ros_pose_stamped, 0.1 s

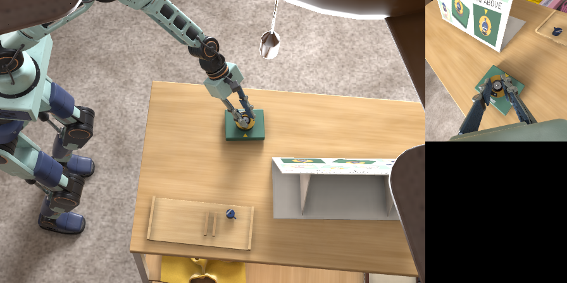R 700 0 891, 49 -34 -81, -56 -83 1, 27. Camera 655 -930 2807, -2 40 -92, 100 9 1
pose: {position: {x: 0.7002, y: -0.0003, z: 0.8910}, orientation: {x: 0.909, y: -0.277, z: 0.296, w: 0.094}}
gripper: {position: 0.0267}

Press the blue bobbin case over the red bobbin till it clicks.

pose: {position: {x: 0.7002, y: -0.0003, z: 0.8970}, orientation: {x: 0.909, y: -0.277, z: 0.296, w: 0.094}}
